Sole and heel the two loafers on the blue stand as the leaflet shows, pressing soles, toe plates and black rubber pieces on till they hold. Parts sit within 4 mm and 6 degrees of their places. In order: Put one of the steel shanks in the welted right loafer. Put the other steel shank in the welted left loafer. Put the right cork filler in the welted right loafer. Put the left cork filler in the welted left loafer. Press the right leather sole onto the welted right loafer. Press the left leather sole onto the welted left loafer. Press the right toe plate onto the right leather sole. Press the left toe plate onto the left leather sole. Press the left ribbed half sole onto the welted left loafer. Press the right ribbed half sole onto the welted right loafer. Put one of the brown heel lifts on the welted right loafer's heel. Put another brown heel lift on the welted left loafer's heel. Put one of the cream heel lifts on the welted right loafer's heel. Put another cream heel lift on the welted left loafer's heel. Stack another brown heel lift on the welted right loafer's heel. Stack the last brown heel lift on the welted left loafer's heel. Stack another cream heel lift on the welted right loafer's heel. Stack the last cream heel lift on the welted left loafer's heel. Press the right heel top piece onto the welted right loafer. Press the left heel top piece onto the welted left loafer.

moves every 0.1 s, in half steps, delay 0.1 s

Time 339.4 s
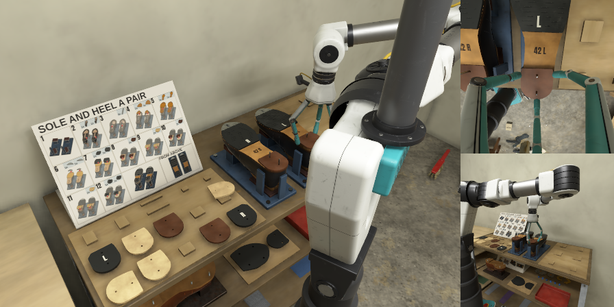C539 R566674480500600500599500516075t500455699i540521699m464520699e653582474

R499506498
hold
R499498498
hold
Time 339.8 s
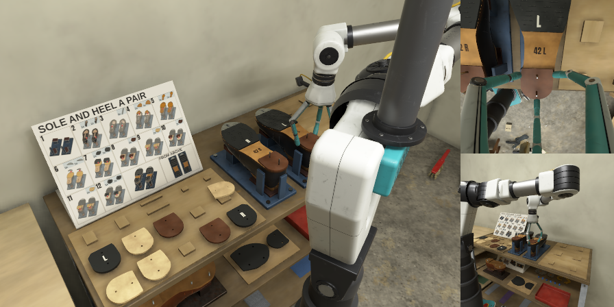C539 R566675480500600501599500516075t500455699i539521698m464520699e653582474

hold
hold
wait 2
R499494496
R499488496
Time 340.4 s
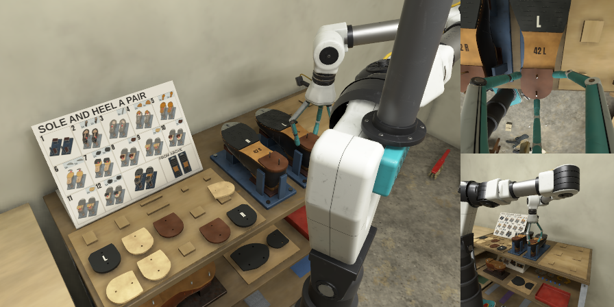C539 R567674480500600500599500516075t500455699i539521698m464520699e653582474

R499468496
R499450496
R499454496
R499472498
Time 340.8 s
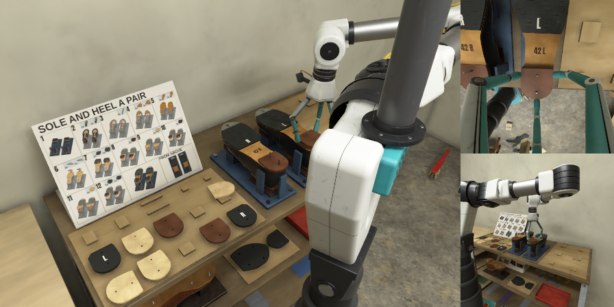C539 R566669480500600500599500516075t500455699i539521698m464520699e654581473

hold
R499496498
Rt501519497i480480495m512492498
hold
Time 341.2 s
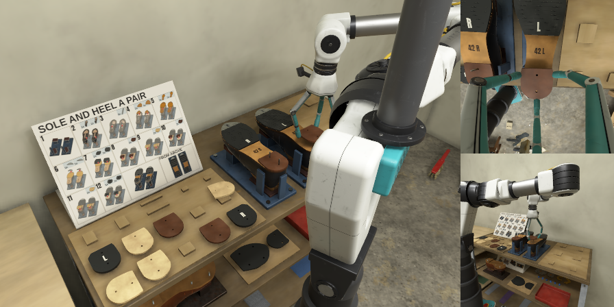C539 R566667480500600500599500516075t500455699i540521698m464520699e654581473

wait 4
R502500499
R503504500
R503508500500502500500
R502510499
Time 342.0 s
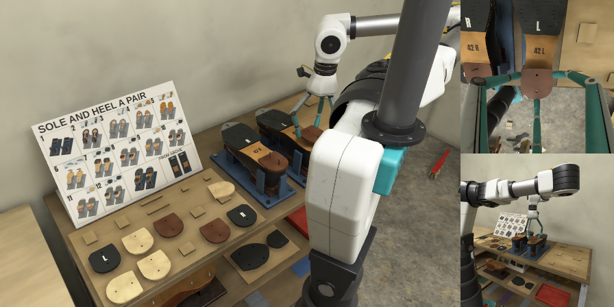C539 R567668480500600500599500516075t500455699i540521698m464520699e654581472

R502510499
R500508497
R500498497
hold
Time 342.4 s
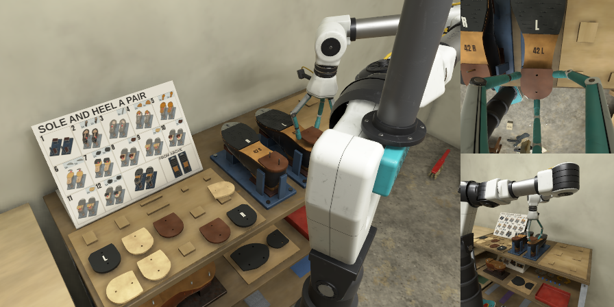C539 R567669480500600500599500515075t500455699i540521698m464520699e654580472

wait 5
R499496498
R499494498
R499494496
hold
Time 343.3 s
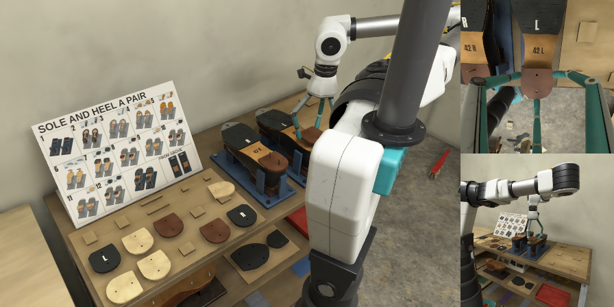C539 R567668480500600500599500515075t500455699i540521698m464520699e654580472

R498500494
R499506496
R499510496
R500512497
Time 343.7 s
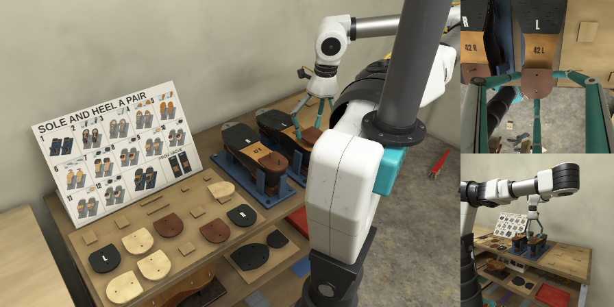C539 R567669480500600500599500515075t500455699i540521698m464520699e654580472

R500496497
R500492497
hold
hold
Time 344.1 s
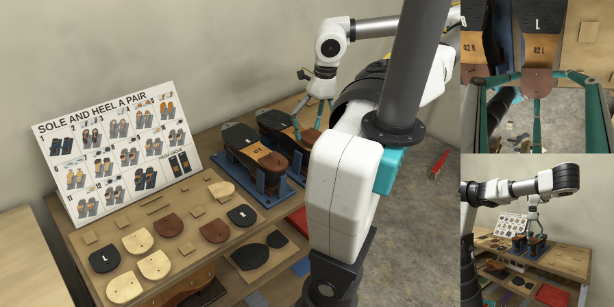C539 R567669480500600500599500515075t500454699i540520698m464520699e654580472

hold
Rt501520497i479482496m510491498
hold
R500500497
R500504497t501520497i478481495
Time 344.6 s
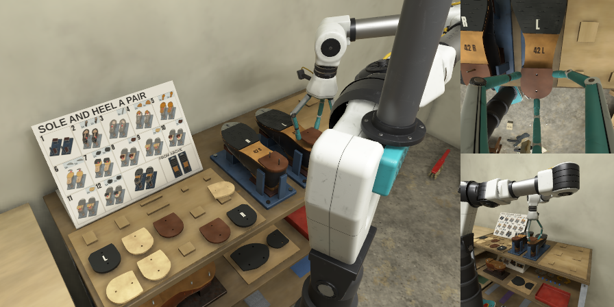C539 R567669480500600500599500515075t500454699i540520699m464519699e654580472

R500508497
R500510497
R500510497
R500510497
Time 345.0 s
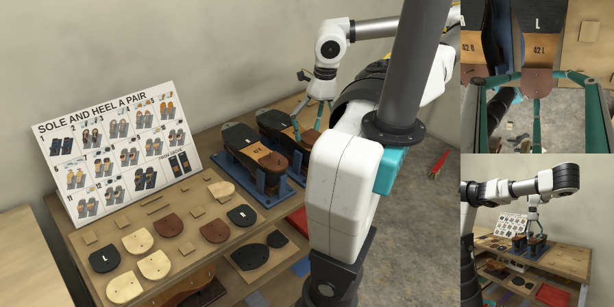C539 R567671480500600500599500515075t500454699i540520699m464519699e654580472

R500510497
R500512497
R500510497
R500510497
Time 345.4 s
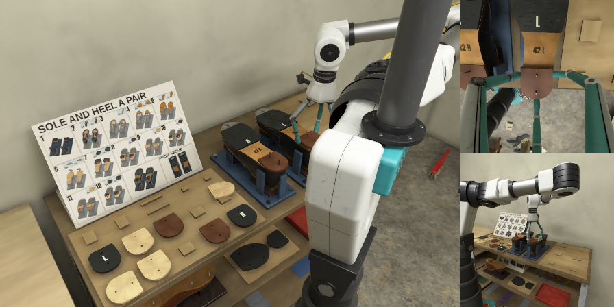C539 R567673480500600500599500515075t500454699i540520699m464519699e653580473

R500510497
R499510496
hold
R500498497t501520497i479481495m511492498
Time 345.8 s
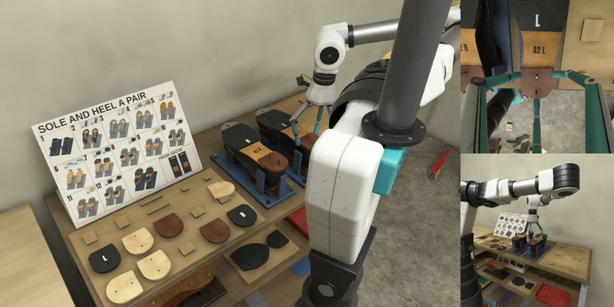C539 R567674480500600500599500515075t500454699i540520699m464519699e653580473

hold
hold
hold
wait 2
R499494496
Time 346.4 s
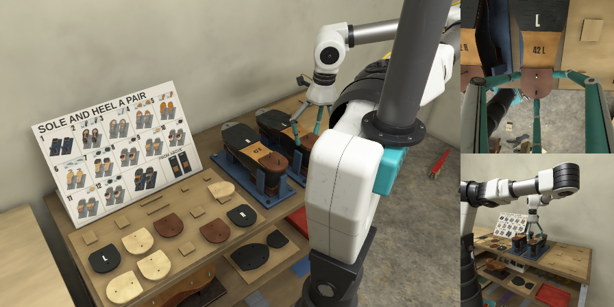C539 R567674480500600500599500515075t500454699i540520699m464519699e653580473

R499486496
R499466496
R500450497
R500456497
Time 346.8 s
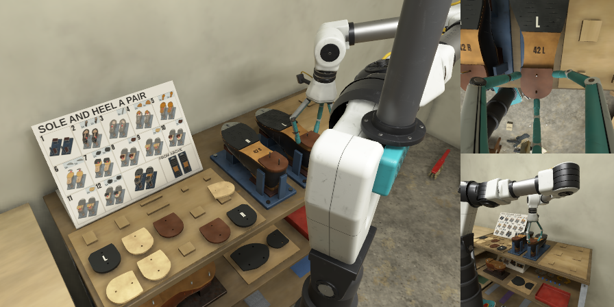C539 R567671480500600500599500515075t500454699i540520699m464519699e653580473

R500474497
hold
hold
R498496497
hold
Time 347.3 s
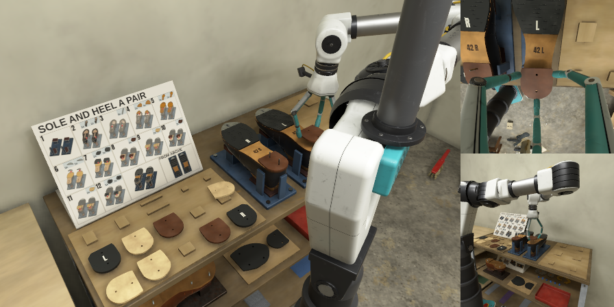C539 R567667480500600500599500515075t500454699i540520699m464519699e654579472

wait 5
R499500498
R498504501
R498508501
R500510500
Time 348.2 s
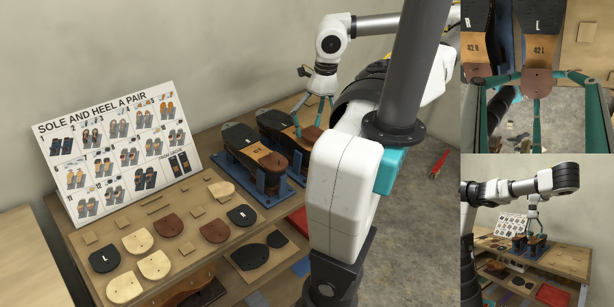C539 R567668480500600500599500515075t500454699i540520699m464519699e654580472

R499510498
R500510497
R500510497
R499498498
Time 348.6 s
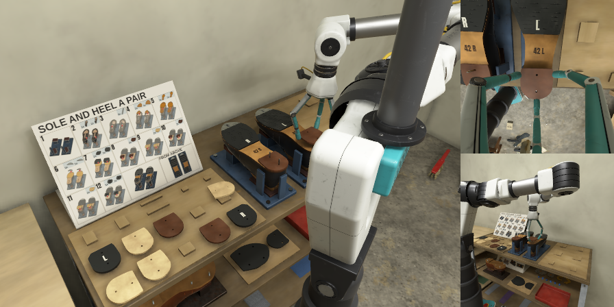C539 R567669480500600500599500515075t500454699i540520699m464519699e654580472

R499492498
hold
hold
hold
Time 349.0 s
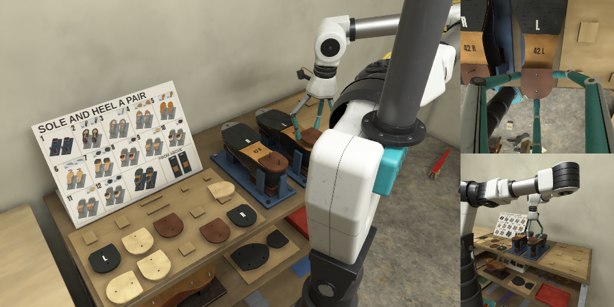C539 R567669480500600500599500515075t500454699i540520699m464519699e654579472

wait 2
R499500498
R499504498
R499508498
R500510497
R499510498
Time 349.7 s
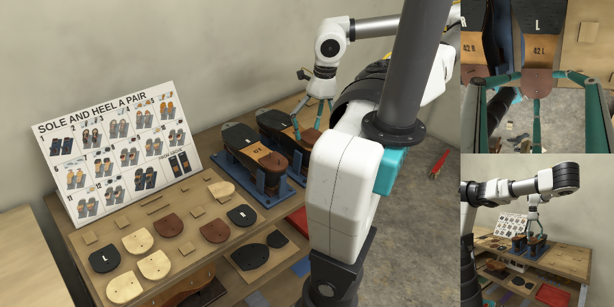C539 R567670480500600500599500515075t500454699i540520699m464519699e653579473

R499510498
R499510498
R499510498
R499512498
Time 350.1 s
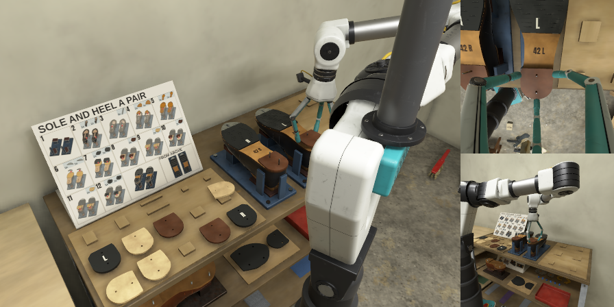C539 R567672480500600500599500515075t500454699i540520699m464519699e653579473

R499512498
R500512497
R499510498
hold
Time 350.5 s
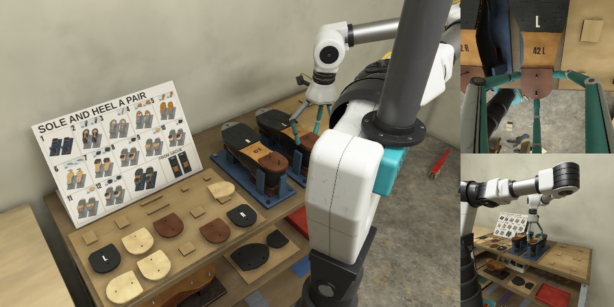C539 R567674480500600500599500515075t500454699i540520699m464519699e653580474

R499498498
hold
hold
hold
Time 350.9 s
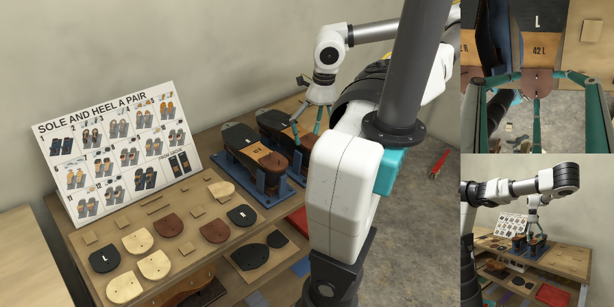C539 R567674480500600501599500515075t500454699i540520699m464519699e653579474

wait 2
R499494498
R499488498
R499468498
R499450496
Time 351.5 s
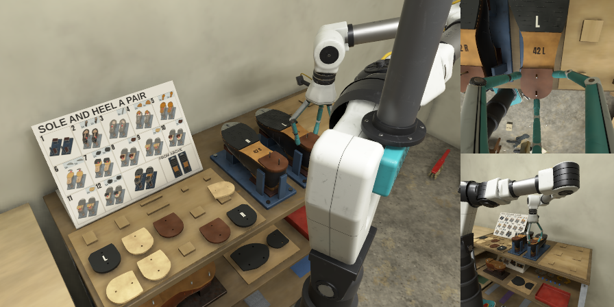C539 R567674480500600500599500515075t500454699i539520699m464519699e653579474

R499454496
hold
R499488498
hold
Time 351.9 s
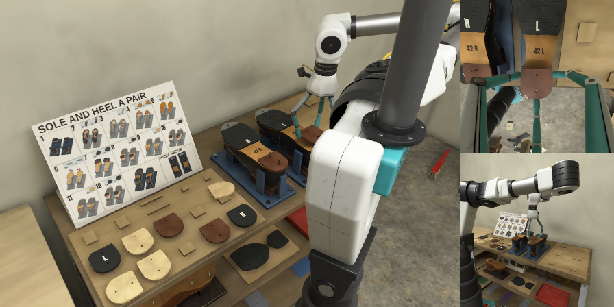C539 R567667480500600500599500515075t500454699i540521699m464519699e654579472

hold
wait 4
R499500496
R499504496500498500500
R496508495
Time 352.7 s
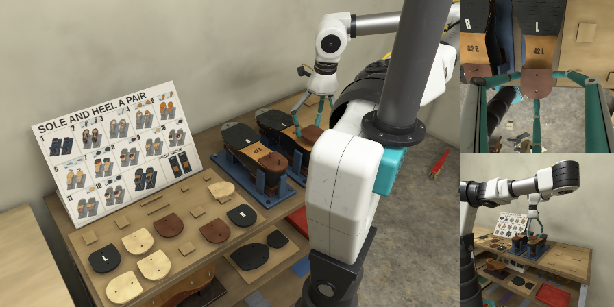C539 R567667480500600500599500515075t500454699i540521699m464519699e654579472

R498510497
R498510497
R500510497
R500498497
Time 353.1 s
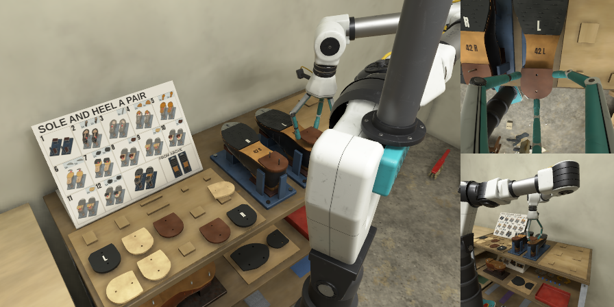C539 R566669480500600500599500516075t500455699i540521699m464519699e653579473

hold
hold
Rt501520497m512493498
hold
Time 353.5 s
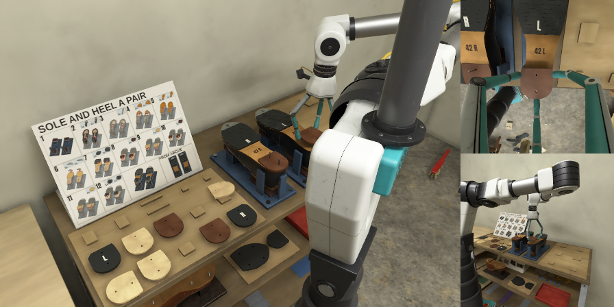C539 R566669480500600500599500516075t500455699i540521699m464520699e653579473

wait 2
R500496497
hold
R500494497
R505494496
R505498496
R505504496
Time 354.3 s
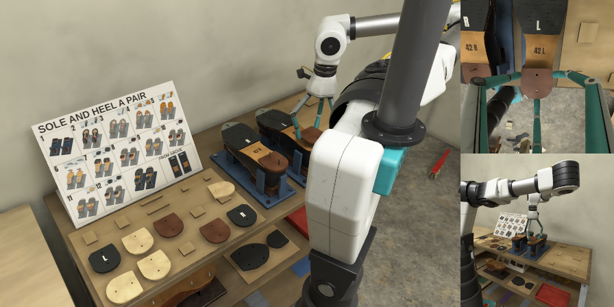C539 R567668480500600500599500516075t500455699i540521699m464520699e654578472

R500508497
R499510498
R499498498
hold
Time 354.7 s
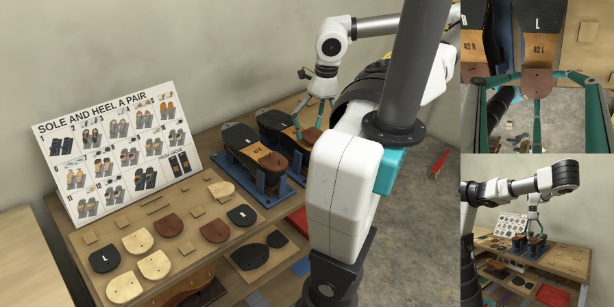C539 R567669480500600500599500516075t500455699i540521699m464520699e654578472

hold
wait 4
R500496497
R499494498
R498494497
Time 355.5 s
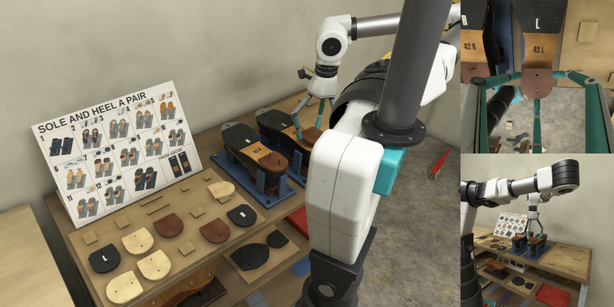C539 R568669480500600500599500516075t500455699i540521699m464520699e654578471

R495496494
R495502494
R496506495
R499508496
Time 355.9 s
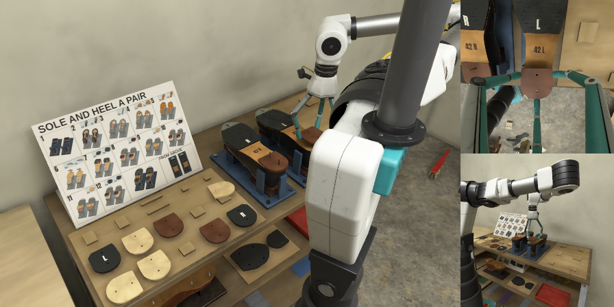C539 R567668480500600500599500516075t500455699i540521699m464520699e654578472

R500498497t501519497m511491498
hold
hold
hold
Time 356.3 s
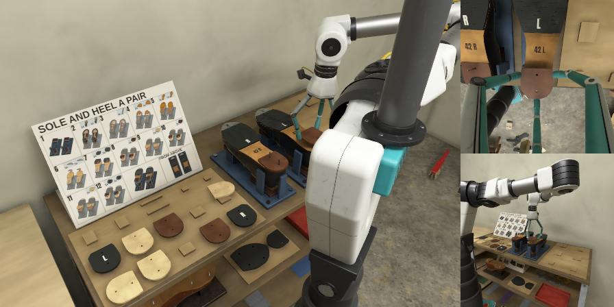C539 R567669479500600500599500516075t500455699i540521699m464519699e654578472

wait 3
R499496498
R499494498
R500494500
R500496503
R500500503
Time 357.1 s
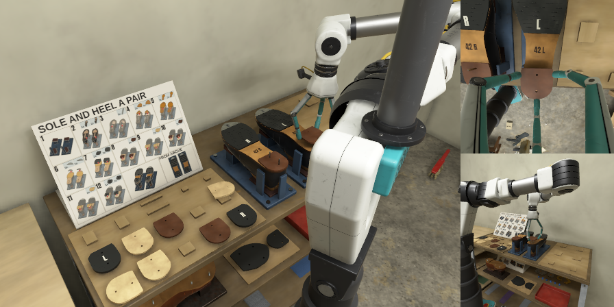C539 R567668480500600500599500516075t500455699i540521699m464519699e654578472

R498506501
R499508498
R499510498
R500496497
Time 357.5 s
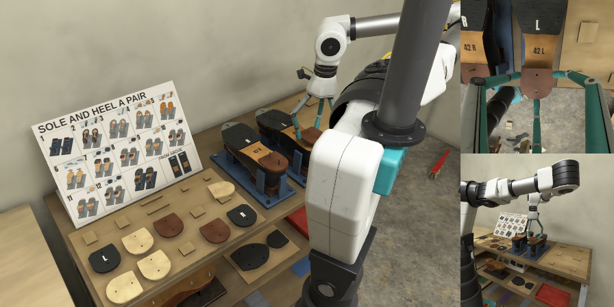C539 R567669480500600500599500516075t500454699i540521699m464519699e654578472

hold
hold
R499496498
hold
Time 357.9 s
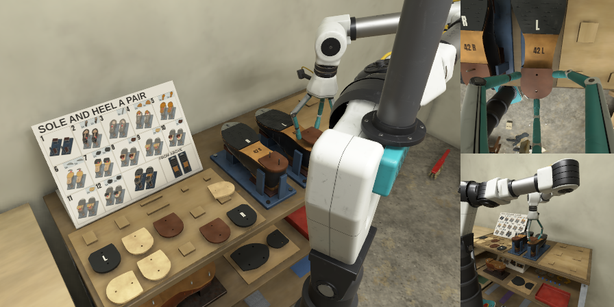C539 R567669480500600500599500516075t500454699i540521699m464519699e654578472

R499498498
hold
R499496498
R499494498
R498494494
R495496491
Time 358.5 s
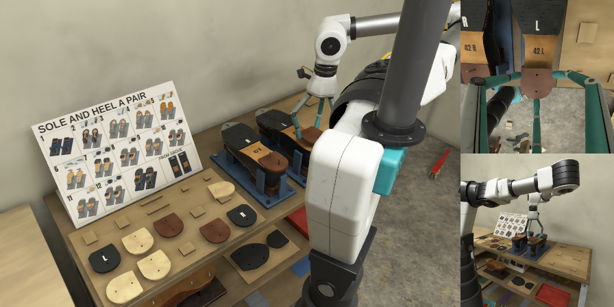C539 R567668480500600500599500516075t500454699i540521699m464519699e654578472

R495502491
R498506494
R500510497
R500498497
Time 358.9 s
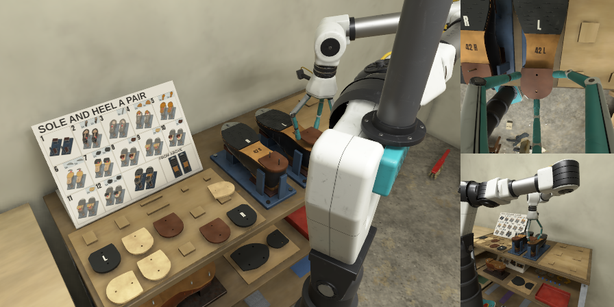C539 R566669480500600500599500516075t500455699i540521699m464519699e653578473

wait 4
Rt501519497m512493498
hold
R500502497
R500506497
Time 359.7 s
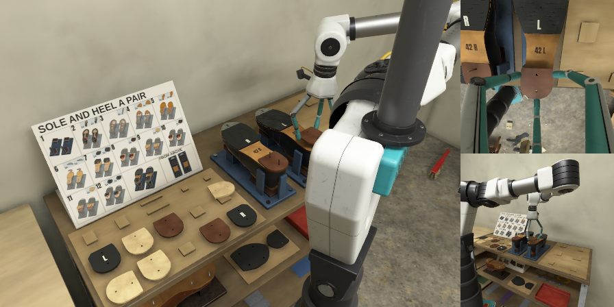C539 R567669480500600500599500516075t500454699i540521699m464520699e653578472

R500510497
R500512497
R499498498
hold
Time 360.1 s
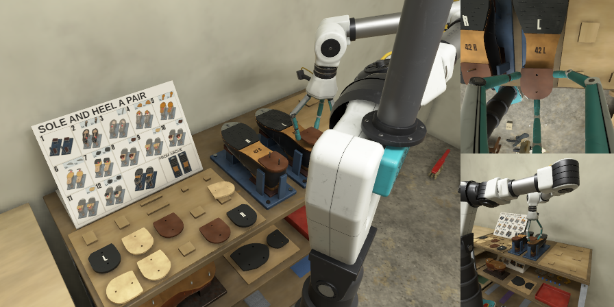C539 R567669480499600500599501516074t500455698i540521699m465520698e653578472

hold
hold
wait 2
R500496497
R500492497
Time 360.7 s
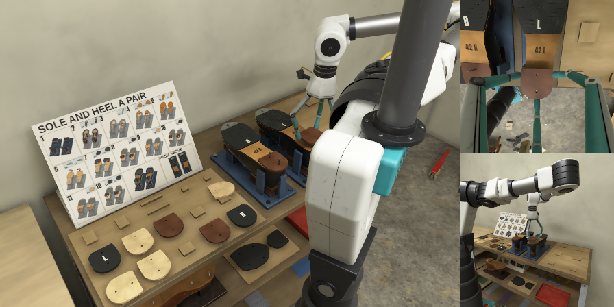C539 R567669480500600500599500516074t500455698i540521699m465520699e653578473

R500486497
R498480497
R498482497
hold
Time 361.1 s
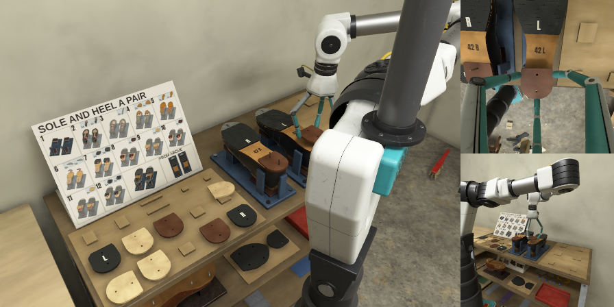C539 R567666480500600500599500516074t500455698i540521699m465520699e654577472

R500494497
hold
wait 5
R499500498502500499500
R501502502503500498500
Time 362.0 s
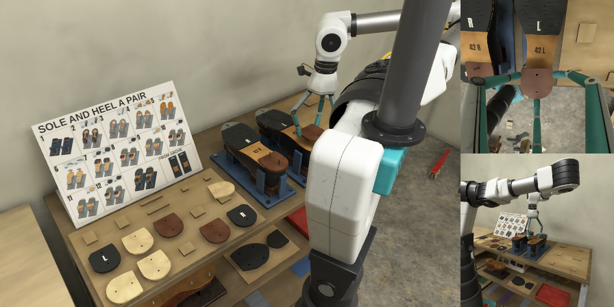C539 R567666480500600500599500516074t500455698i540521699m465520699e654577472

R504506502503500498500
R503508500503500498500
R502510499
R500510497
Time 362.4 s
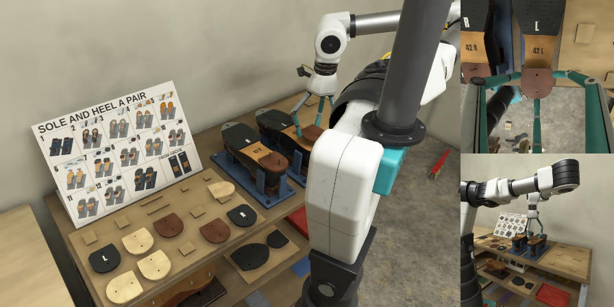C539 R567667480501600502599499516074t500455698i540521699m465520699e653577473

R500510497
R500510497
R500510497t501519498i479481495m511491498
R500496497
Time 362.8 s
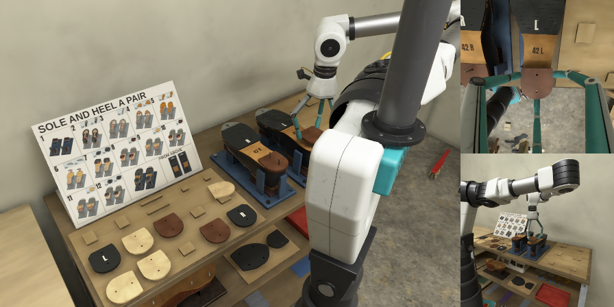C539 R567669480501600502599498516074t500455698i540521699m465520699e653577473

hold
hold
hold
hold
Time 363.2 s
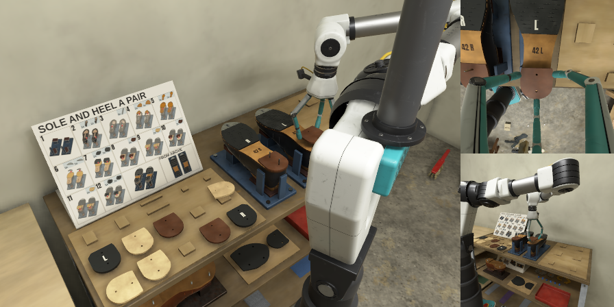C539 R568669480501600502599498516074t500454699i540520699m464519699e653577473

hold
R498500497
R498504497
R498508497
R499510498
R499498498
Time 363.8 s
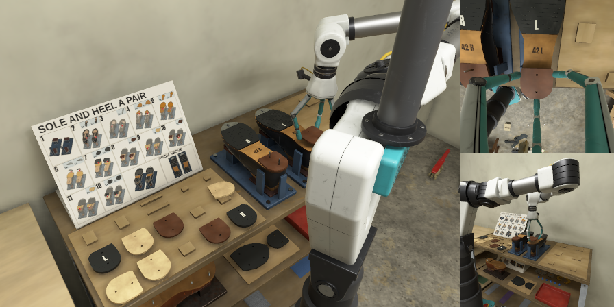C539 R567669480501600502599498516074t500455699i540521699m464519699e653577473

hold
hold
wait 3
R500496497
R500490497
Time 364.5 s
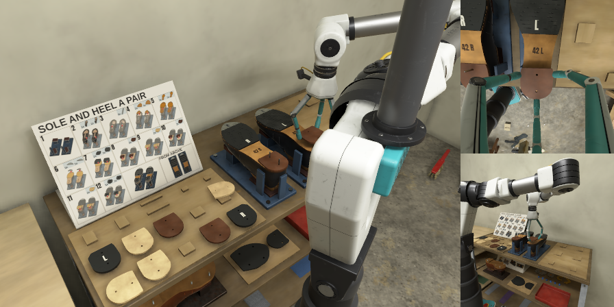C539 R567669480501600502599498516074t500454699i540521699m464519699e653577473

R500484497
R498480497
R498482497
hold
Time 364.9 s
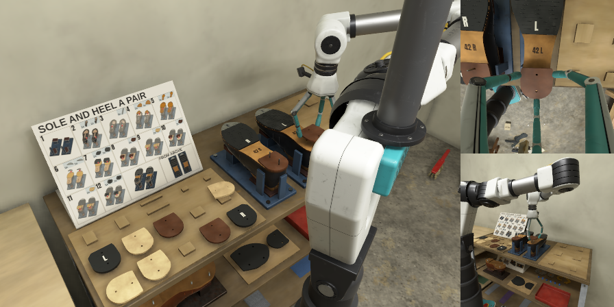C539 R567667480501600502599498516075t500454699i540521699m464519699e653577472

hold
R500496497t501520497m511493498
hold
hold
hold
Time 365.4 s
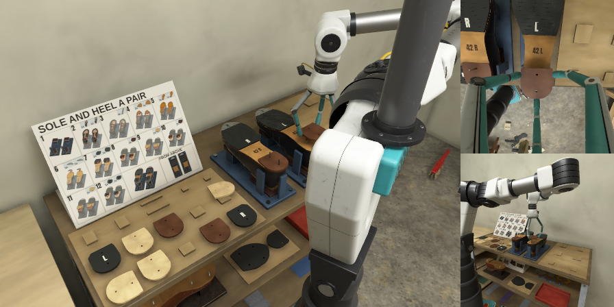C539 R567666480501600502599498516075t500454699i540521699m464519699e653577472

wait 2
R498500497
R496504495
R496508495
R498510494
R499510496
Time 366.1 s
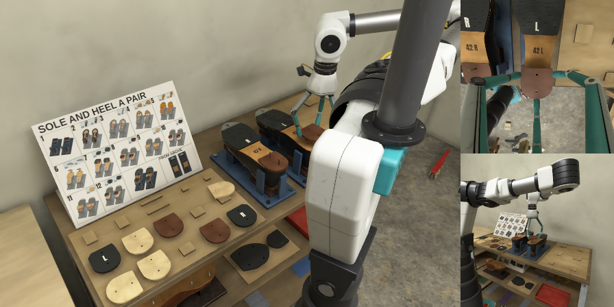C539 R567667480501600502599498516075t500454699i540521699m464519699e653577473

R500510497
R499510498
R499510498
R499510496
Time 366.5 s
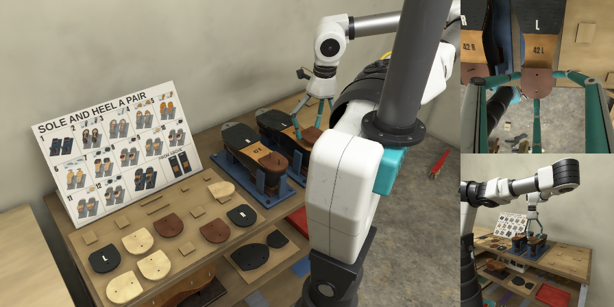C539 R567669480501600502599498516075t500454699i540521699m464519699e652577473

R500510497
R500510497
R499510498
R500512497
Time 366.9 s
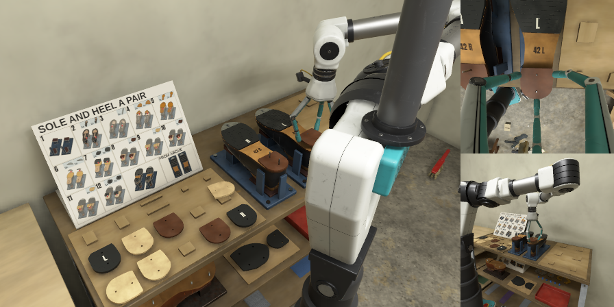C539 R567671480501600502599498516074t500454699i540521699m464519699e652577474

R500512497
R500510497
R500510497
R499510498
